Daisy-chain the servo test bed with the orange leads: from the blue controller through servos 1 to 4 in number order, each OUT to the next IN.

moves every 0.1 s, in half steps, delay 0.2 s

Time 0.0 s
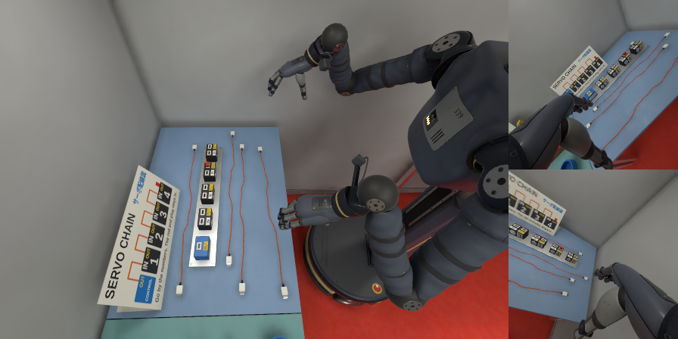C554 R532630425500600500402500519096t515488623i521606624m504606625r487607622l472604602e596640457 L537649316500600500598500481096t515512623i521394624m504394625r487393622l472396602e596662276

hold
Lm500502500
Li498500500m500519499r500511501l500502501
Li496500500m500544485r500542494l502524507
Li495500500m501556462r502564467l506554496
Li496500500m502543456r503553447l507562468
Lm502520467r502525452l504540454
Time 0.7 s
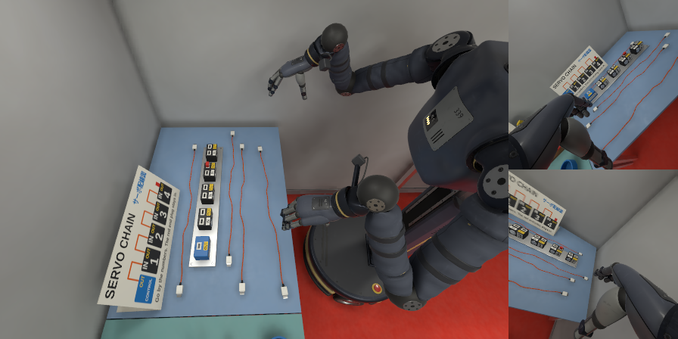C554 R532630425500600500402500519096t515488623i521606624m504606625r487607622l472604602e596640457 L537649316500600500598500481081t515512623i518394624m504437611r488435615l474421609e596662276

Lm501505486r501504475l502513464
Lm501501493
Lm500500495r500500498
Rm500498500 Ll501500498
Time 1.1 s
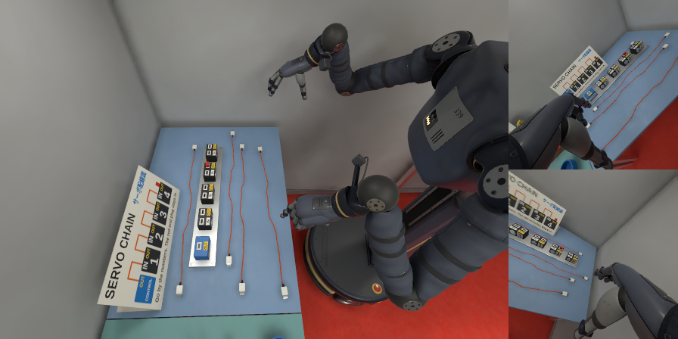C554 R532630425500600500402500519096t515488623i521606624m504606625r487607622l472604602e596640457 L537649316500600500598500481072t515512623i515395624m506457578r490460568l478461564e596662276

Ri498500500m500481499r500489501l500498501
Ri496500500m500456485r500458494l502476507 Lr500500499l500500498
Ri495500500m502444462r502436467l506446496 Ll500500498
Ri496500500m502457456r503447447l507438468 Ll500500498
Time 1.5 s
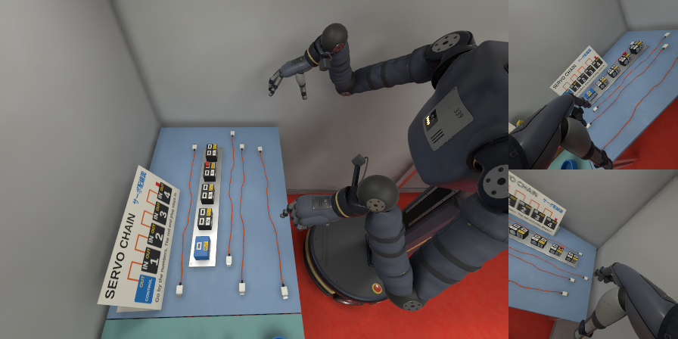C554 R532630425500600500402500519096t515488623i520606624m504595625r487601622l472603603e596640457 L537649316500600500598500481072t515512623i515395624m506457574r490460567l479461562e596662276

Rm502480467r502475452l504460454
Rm501495486
Rm500499493l501500485
Rm500500495r500500498l501500497
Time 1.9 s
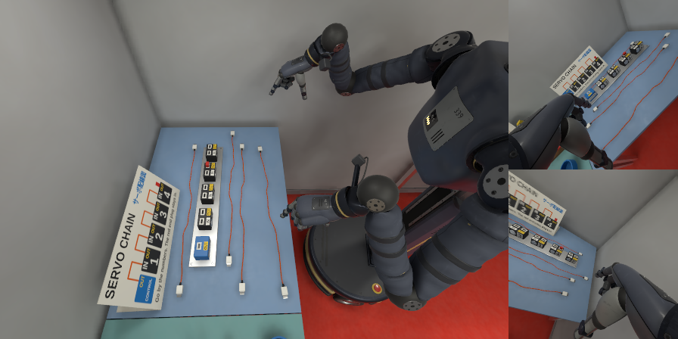C554 R532630425500600500402500519072t515488623i515605624m506543579r490540569l478539566e596640457 L537649316500600500598500481072t515512623i515395624m506457574r490460566l479461560e596662276

R500496500l501500498 L500496500
R500484500e500486500 L500484500e500486500
R500470500l500500498e502470500 L500470500e502470500
R500458500l500500498e500460500 L500458500e500460500
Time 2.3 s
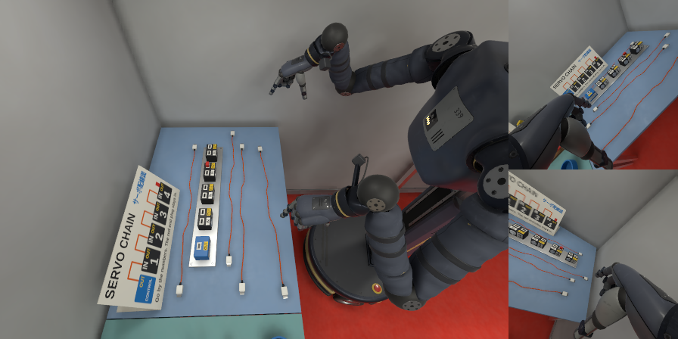C554 R532628425500600500402500519072t515488623i515605624m506543574r490540567l479539562e596639457 L536647316500600500598500481072t515512623i515395624m506457574r490460566l479461560e596661276

R502450500e496454499 L502450500e492456502
R500448500e494452499 L500448500e490456502
R500456500e498456500 L500456500e496458501
R500462500e500460500 L500460500e500460500
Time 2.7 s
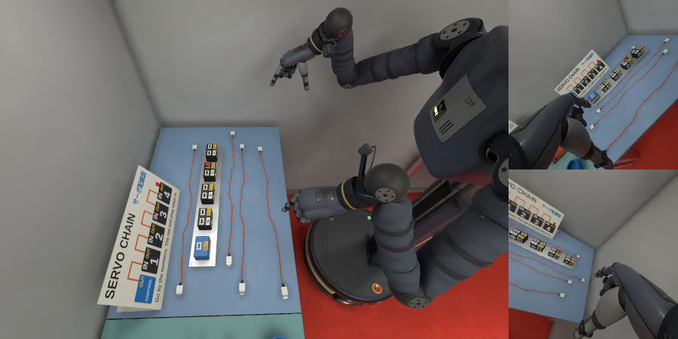C554 R532618425500600500402500519072t515488623i515605624m506543574r490540567l478539560e595629457 L537637316500600500598500481072t515512623i515395624m506457574r490460566l479461560e594651276

R502462500e502462500 L500462500e502460500
R502458500e500460500 L500460500e500460500
R500460500e500460500 L502462500e502460500
R498460500e500460500 L500460500e500460500
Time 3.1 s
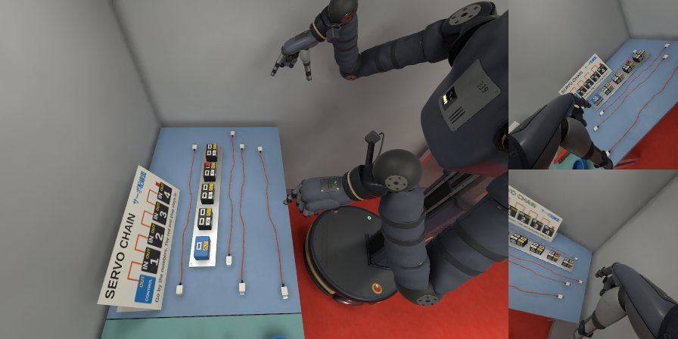C554 R533609425500600500402500519072t515488623i515605624m506543574r490540567l478539560e595620457 L537628316500600500598500481072t515512623i515395624m506457574r490460566l479461560e594642276

R500462500e502462500 L500460500e502460500
R500464500e504462501 L500464500e506460499
R500472500e509466502 L500472500e514462497
R502486500e508480500 L500484500e512478497
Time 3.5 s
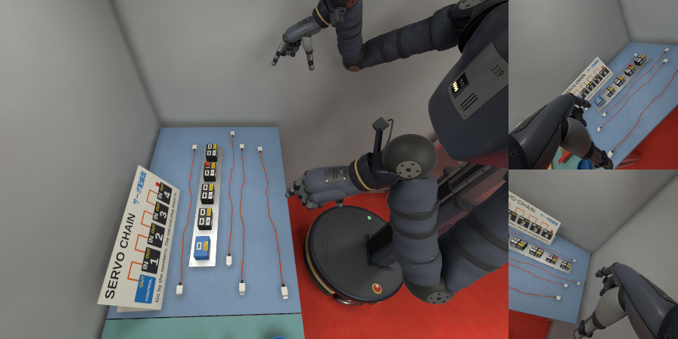C554 R532600425500600500402500519072t515488623i515605624m506543574r490540567l478539560e596611457 L537619316500600500598500481072t515512623i515395624m506457574r490460566l479461560e595633276

R502496500
hold
hold
hold
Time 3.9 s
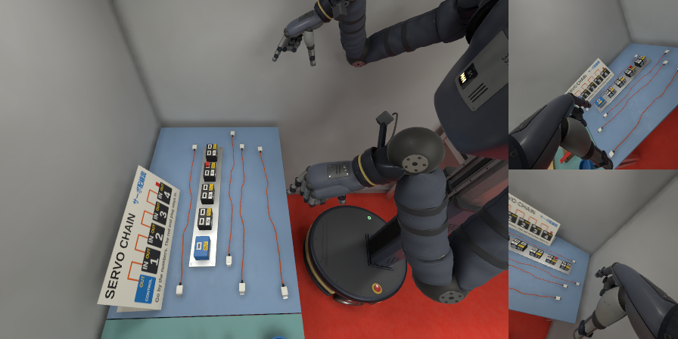C554 R533599425500600500402500519072t515488623i515605624m506543574r490540567l478539560e597609457 L537618316500600500598500481072t515512623i515395624m506457574r490460566l479461560e597630276

hold
R500502498500498500500
R495516495504492501500e507512494
R487540489511482502500e515526484
